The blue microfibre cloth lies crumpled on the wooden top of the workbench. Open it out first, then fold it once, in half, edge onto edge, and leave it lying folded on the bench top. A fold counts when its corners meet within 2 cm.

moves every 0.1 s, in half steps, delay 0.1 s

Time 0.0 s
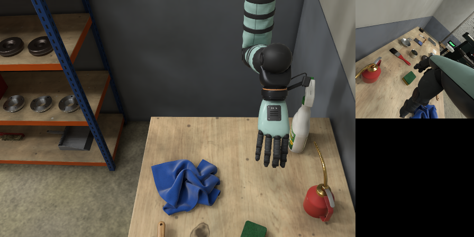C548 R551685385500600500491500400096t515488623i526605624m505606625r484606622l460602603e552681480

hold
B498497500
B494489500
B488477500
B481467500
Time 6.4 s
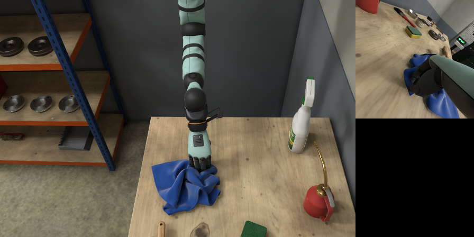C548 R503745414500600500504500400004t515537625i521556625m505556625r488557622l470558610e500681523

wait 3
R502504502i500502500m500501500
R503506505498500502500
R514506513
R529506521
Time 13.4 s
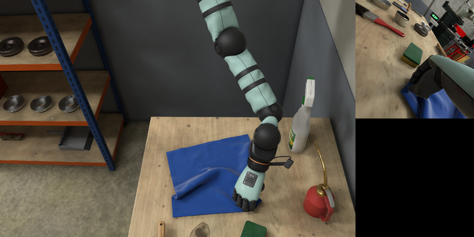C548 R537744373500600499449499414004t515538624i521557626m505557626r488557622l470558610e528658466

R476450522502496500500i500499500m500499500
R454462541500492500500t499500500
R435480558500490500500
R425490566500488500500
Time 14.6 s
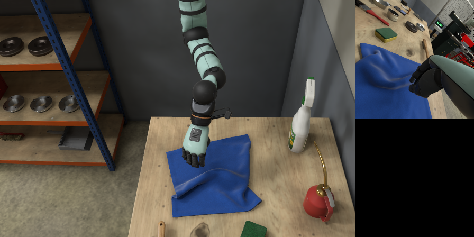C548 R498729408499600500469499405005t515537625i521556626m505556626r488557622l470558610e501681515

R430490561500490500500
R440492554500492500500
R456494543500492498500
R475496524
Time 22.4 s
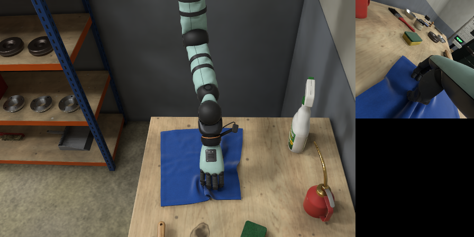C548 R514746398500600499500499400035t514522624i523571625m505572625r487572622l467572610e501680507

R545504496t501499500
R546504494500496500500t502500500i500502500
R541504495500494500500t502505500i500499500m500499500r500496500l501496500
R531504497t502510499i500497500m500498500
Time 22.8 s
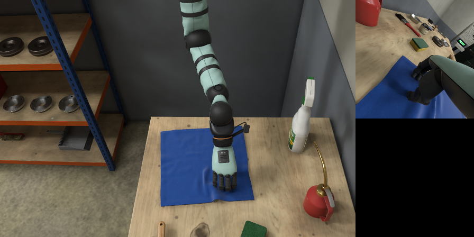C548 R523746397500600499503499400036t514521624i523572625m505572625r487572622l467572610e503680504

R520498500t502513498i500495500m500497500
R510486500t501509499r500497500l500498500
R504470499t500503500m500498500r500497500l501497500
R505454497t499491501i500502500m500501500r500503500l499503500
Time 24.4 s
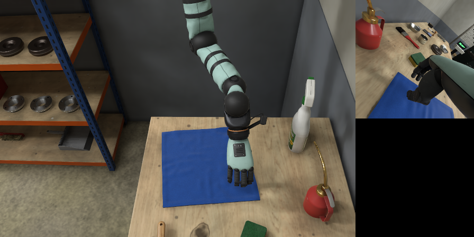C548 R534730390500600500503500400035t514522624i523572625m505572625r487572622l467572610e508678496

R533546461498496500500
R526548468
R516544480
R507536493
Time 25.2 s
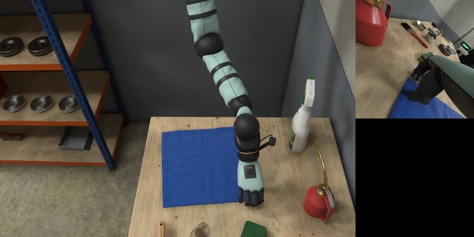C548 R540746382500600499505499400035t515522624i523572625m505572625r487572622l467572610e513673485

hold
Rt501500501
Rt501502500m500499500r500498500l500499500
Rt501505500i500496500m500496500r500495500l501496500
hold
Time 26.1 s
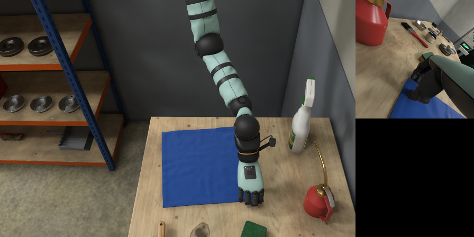C548 R540746381500600499505499400028t515524624i522567625m505566625r488565622l468566610e513673485

Rt500505500i500496500m500496500r500495500l501493500
Rt501505500m500496500r500495500l501493500
Rt501506500i500496500m500496500r500494500l501493499
Rt501506500i500496500m500496500r500494500l501493499
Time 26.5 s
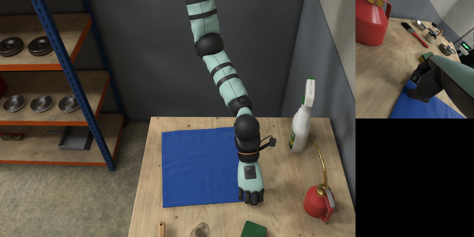C548 R540746381500600499505499400021t514527625i522562625m505561625r488559622l470558610e513673485

Rt501507499i500496500m500496500r501494500l501494500
Rt500507499i500496500m500496500r501494500
Rt500507499i500496500m500496500r501494500l501496500
Rt500505500i500496500m500495500r501494499
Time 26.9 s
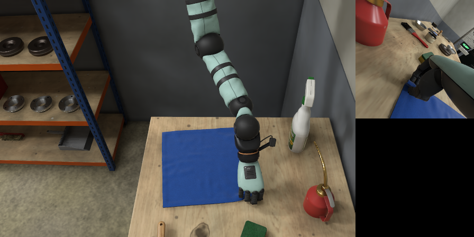C548 R540746381500600499505499400011t515532624i521558625m505557625r489552622l471551610e513673485

Rt501505500i500496500m500495500
Rt501501500i500495500m500494500
Ri499494500m500493499
Ri499494500m500492499
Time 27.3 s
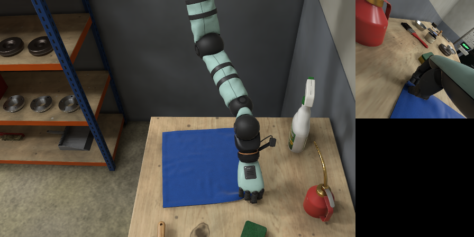C548 R540746381500600499505499400007t515532625i521554626m505554627r489547621l472549609e513673485

Ri499493498
R499506504t501515496i499492497m500494497
Rt503528490i499487494m500492494
Rt505539483i499483492m500489493
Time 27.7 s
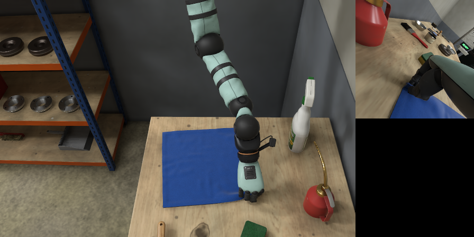C548 R540746381500600499505499400002t515532625i521549625m505550627r489547621l472549609e513673485

hold
Ri499482491m500489494
hold
Rm500488494
R499504504i498479490
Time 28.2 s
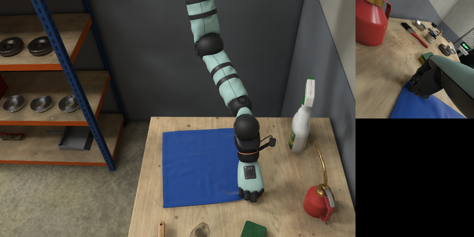C548 R540746381500600499505499400000t515536624i521551626m505550626r489547621l472549609e513673485

R499492508
R498478514
R497458520m500487493
R495440526t504535483
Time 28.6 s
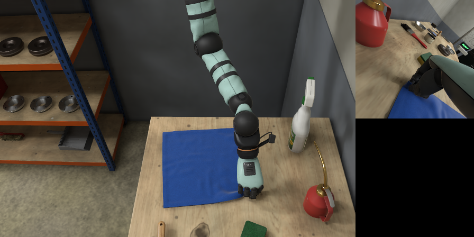C548 R540742384500600499505499400000t515536624i521551626m505551627r489547621l472549609e512674487

R493436537
R494438548
R492438555
R493440564
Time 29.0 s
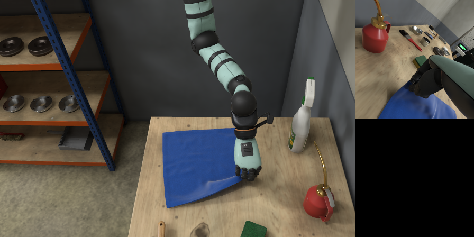C548 R538728392500600499505499400000t515537624i521552626m505551627r489547621l472549609e510678496

R493446574
R494456580
R495470584
R497486589
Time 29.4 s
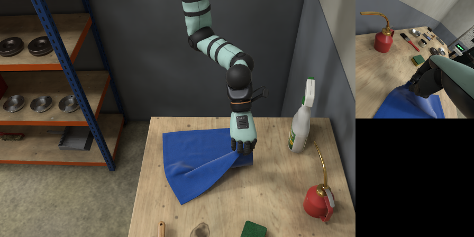C548 R537717409500600498505498400000t515537624i521552626m505551627r489547621l472549609e507680508

R499504589
R499522585
R503542578
R504556572
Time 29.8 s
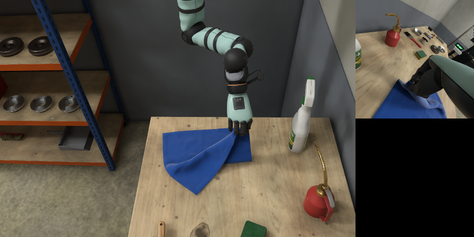C548 R536719428500600499505499400000t515537624i521552626m505551627r489547621l472549609e500681520

R505560562
R507560552
R509560542
R508558538
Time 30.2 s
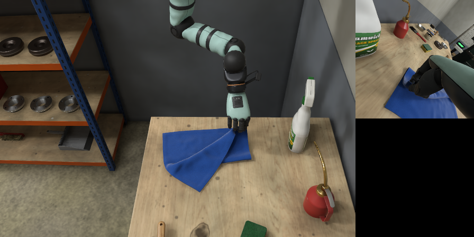C548 R538732441499600499505499400000t515537624i521552626m505551627r489547621l472549609e489680530

R505546527
R505534519
R502516511
R501504504
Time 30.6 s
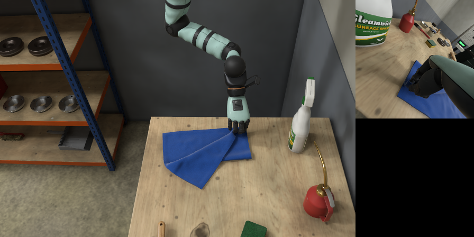C548 R539741447500600499505499400000t515537624i521552626m505551627r489547621l472549609e484679532

hold
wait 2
R502502498
R505506497
R507510495
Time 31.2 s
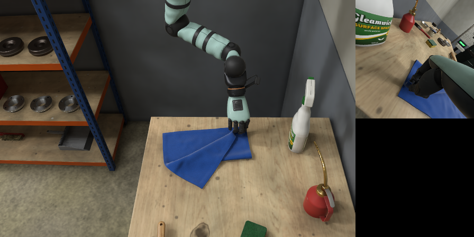C548 R539742447500600499505499400000t515537624i521552626m505551627r489547621l472549609e484679533

R507510495
R507508495
R505508497
Rt503526489i499486494m500492495r500504501l499503500
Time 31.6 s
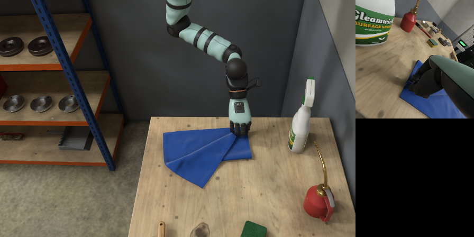C548 R540744446500600499505499400000t515537624i521552626m505551627r489547621l472549609e486680531

R500502500t501509497i500499498m500503498r499510501l499506500
Rt500497500i501509500m500511500r499514501l497516501
Rt500495500i501511500m500511499r499512500l498512501
Rt500493501i501508499m500508499l499507500
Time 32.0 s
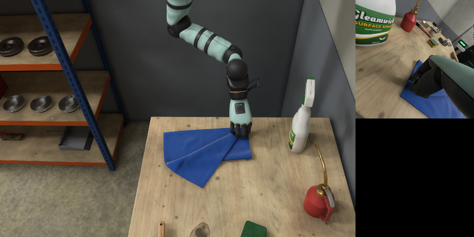C548 R541744446500600499505499400003t515538624i521556626m505555626r489555622l470555609e486680531

Rt500494500i500504499m500503499l500501499
Rt500498500
R500498500t500499500i500501500r500502500l500502500
R500488500t500496500i500504500m500504500r500505500l499505500
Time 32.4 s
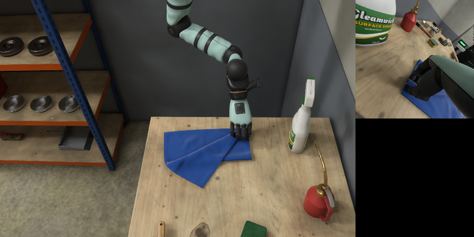C548 R541744446500600499505499400017t515531624i522562625m505563625r488562622l469562609e486680531

R500478500t500493500i501507500m500507500r499508500l498508500
R500466500t500491500i501508500m500509500r499509500l498509500
R496458497502498500500t500494500
R482460485
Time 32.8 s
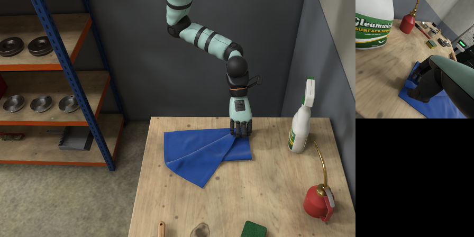C548 R541739446500600499505499400029t515525624i522569625m505569625r487569622l467570609e486680531

R467468470500496500500
R454480459500494500500
R448492452500492500500
R444496449498492500500
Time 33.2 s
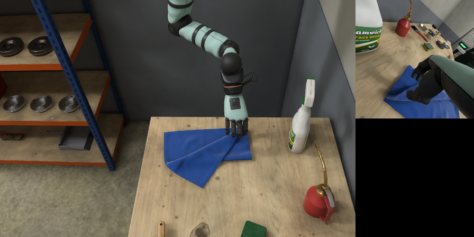C548 R534732440500600500508500400035t515522624i523571625m505572625r487572622l467573609e488680534

R444496451498492500500
R444496449500492500500
R440496447500492500500
R437494442498490500500
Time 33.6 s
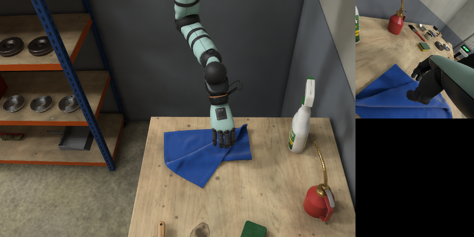C548 R522732429500600500515500401035t515522624i523571625m505572625r487573622l467573609e496680535

R433494442500490500500
R430494439500490500500
R428494438500490500500
R430494439500490500500
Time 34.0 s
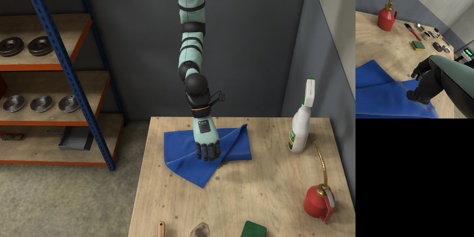C548 R507730415500600500522500402035t515522624i523571625m505572625r487573622l467573609e500681522

R442494447500492500500
R458496462500494500500
R477498480500496500500
hold
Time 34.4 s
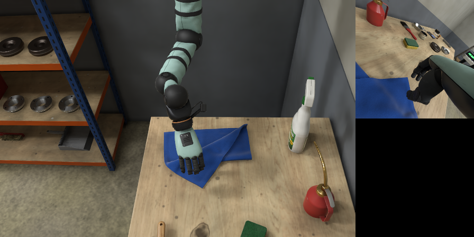C548 R494729404500600500528500404035t515522624i523571625m505572625r487573622l467573609e495680507

hold
hold
R500500500
R502504498500496500500
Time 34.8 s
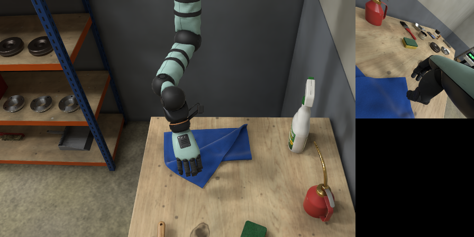C548 R493729403500600500529500404035t515522624i523571625m505572625r487573622l467573609e494680505

R509512494500490500500
R517522485500484500500
R524532480500474500500
R524538480500472500500
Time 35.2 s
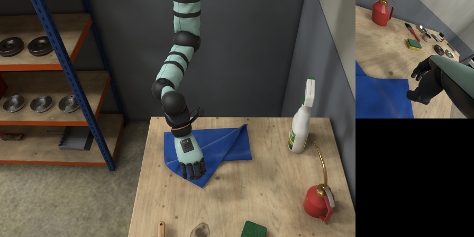C548 R496733401500600500538500408035t515522624i523571625m505572625r487573622l467573609e493679503

R519544485500480500500
R514544492500490500500
R507534497
R500524498
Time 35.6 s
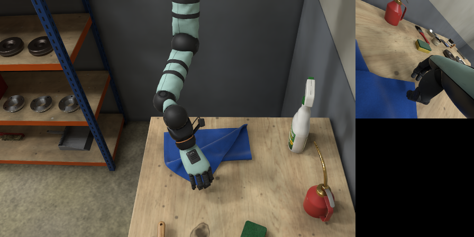C548 R499742398500600500550500413035t515522624i523571625m505572625r487573622l467573609e492678496

R498520500
R500516500
R500510500
hold
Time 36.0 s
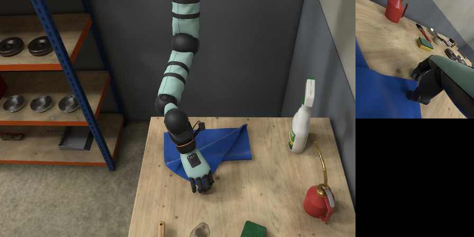C548 R499746398499600500550500413035t515521624i523571625m505572625r487573622l467573609e492678496

hold
Rt500503500i500498500m500498500r500497500l501497500
Rt500505500i500496500m500496500r500495500l501495500
hold
Rt500505500i500496500m500496500r500495500l501495500
Rt500505500i500496500m500496500r500495500l501495500
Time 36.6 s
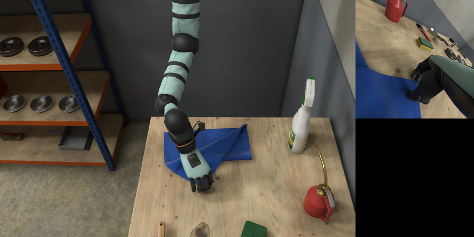C548 R499746398499600500550500413031t515523624i522568625m505569625r487568622l467569609e492678496

Rt500505500m500496500r500495500l501495500
Rt500506499i500496500m500496500r500495500l501495500
Rt500506499i500496500m500496500r500495500l501495500
Rt500506499m500496500r500495500l501495500
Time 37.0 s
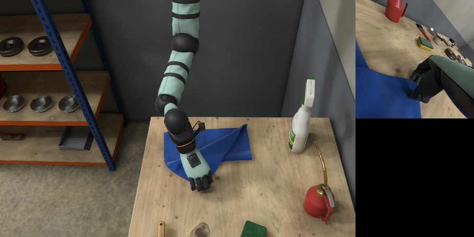C548 R499746398499600500550500413025t515525625i522564625m505564625r488563622l469563609e492678496

R502504502t500505500i500496500m500496500r500495500l501495500
Ri500496500m500496500r500495500l501495500
Rt500504500i500496500m500496500r500495500l501495500
Rt501506500i500496500m500496500r500495500l501495500
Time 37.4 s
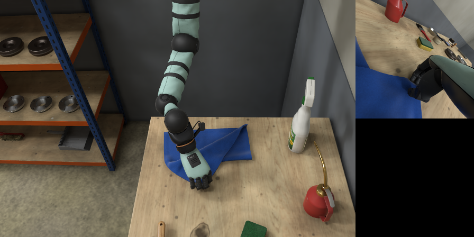C548 R499746398499600500550500413016t514529624i522560625m505560625r488557622l470557609e492678496

Ri500496500m500496500r500495500l501494500
Rt501506500i500496500m500495500r500495500l501494500
Rt500507500i500495500m500495500r500495500
Rt500502500i500495500m500495500
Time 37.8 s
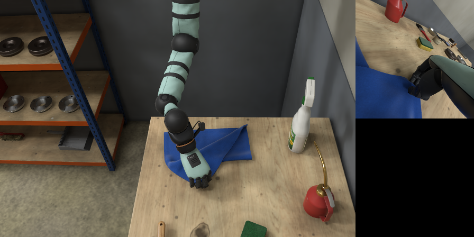C548 R499746398499600500550500413008t515532625i521555625m505555625r489551622l471550610e492678496

Ri499494499m500495500
Ri499493499m500495500
Rt502515496m500498498
Rt503528490i499488495m500495496
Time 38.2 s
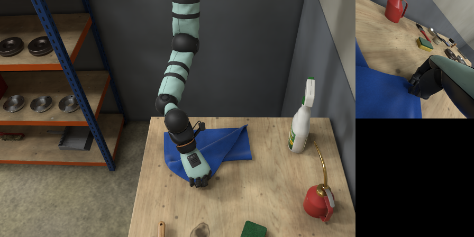C548 R499746397499600500550500413004t514532625i521551626m505550626r489547622l472548610e492678496

Rt505539482i499482491m500492494
hold
hold
R497492508t506536483
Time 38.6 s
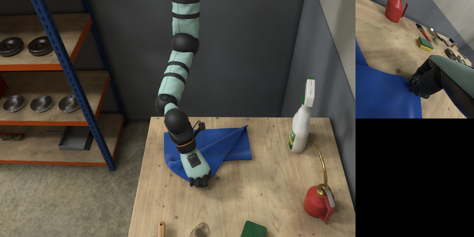C548 R499746398499600500550500413001t514536625i521551626m505552625r489547622l472548610e492678496

R493476515500502498500
R488456524500506498500
R482442531500508500500
R474442544500512500500
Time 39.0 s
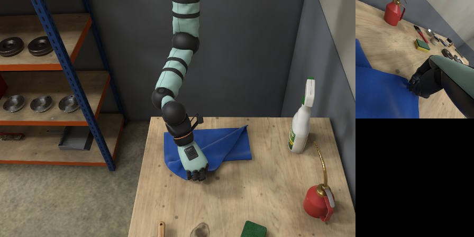C548 R497739402500600499547499412000t514537624i521552626m505552626r489547622l472548610e492679499

R469446551500516500500
R463452560502520500500
R460456568502522500500
R458468576502522500500
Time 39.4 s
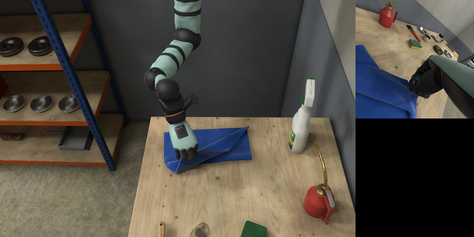C548 R490727414499600499535499406000t513537624i521552626m505553626r489547622l472548610e494680509

R457482580502524498500
R456504579500526498500
R458526578500528500500m500488494
R465540569502522500500
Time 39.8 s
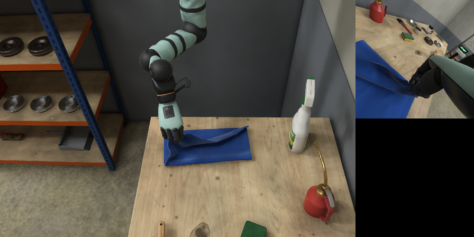C548 R480725431500600499516499401000t513537624i521551626m505553626r489547622l472548610e500681522

R470546554502516500500
R472552542502514502500
R479554539502512502500
R482546531500508502500
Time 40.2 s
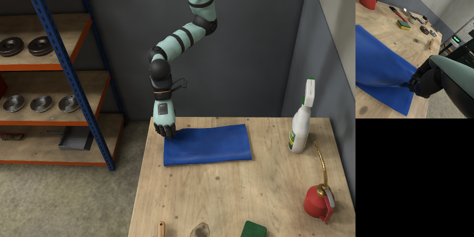C548 R474735442500600500504500400000t512537624i521551626m505553626r489547622l472548610e511680532

R486532522500506500500t507535483
R492516511
hold
R500502500500500502500
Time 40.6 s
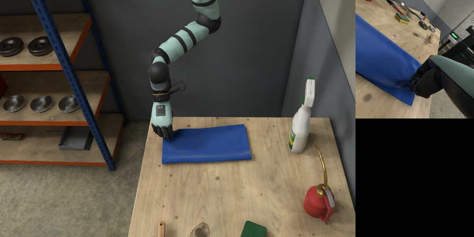C548 R471741446500600500500500400000t512537624i521551626m505553626r489547622l472548610e515679533

hold
hold
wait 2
R500502502
R499506504
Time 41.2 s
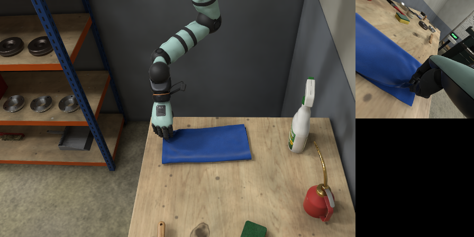C548 R471741446499600499500499400000t512537624i521551626m505553626r489547622l472548610e515679534

R499510504
R499510504
R497508504
R499506504m500488494l500501500
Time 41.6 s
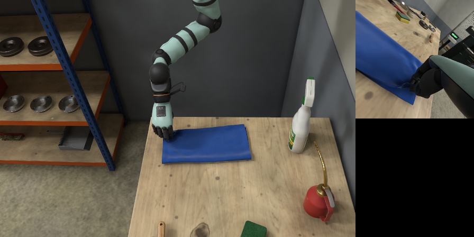C548 R471743447500600499500499400000t512537624i521551626m505553626r489547622l472548610e516679534

R500504502t506526489i499488494m500493496r500503500l499504500
Rt504509496i500500498m500502498r499510501l498508500
Rt503497500i501509500m500507499r499516502l497515501
Rt503494500i501510500m500508499r499511500l498510500
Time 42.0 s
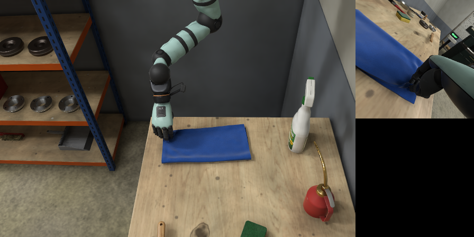C548 R471744448500600499500499400001t512537624i521553625m505554626r489550622l471551609e516679534

Rt503493501i501509500m500506500l499507500
Ri500505500m500503500
Rt500499500i500501500
R500498500t499499500i500501500m500502500r500503500l499503500
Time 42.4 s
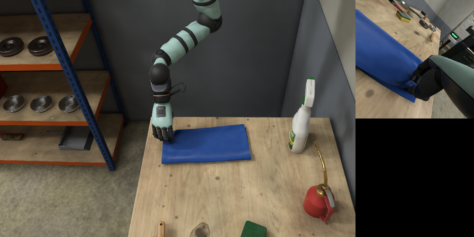C548 R471744448499600499500499400016t516531624i522563625m505562625r488561622l469562610e516679534

R500490500t499495500i500504500m500505500r499506500l499506500
R500478500t500492500i501508500m500508500r499509500l498507500
R500462502t500491500i501508500m500508500r499508500l498508500
R501452504500502500500
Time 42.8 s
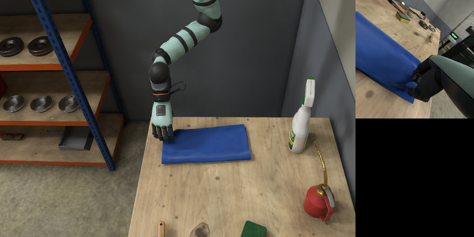C548 R471741448499600499500499400024t515527624i522567625m505566625r487567622l468567610e516679534

R503446517500508498500t500497500
R507444532500516498500
R508440548500524500500
R512442559500528500500
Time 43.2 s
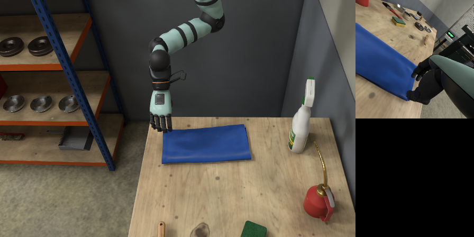C548 R471730451500600499493499400035t515522624i523572625m505572625r487572622l467573610e520678534

R509452552502526498500
R508466538502518498500
R503482519500510500500
hold
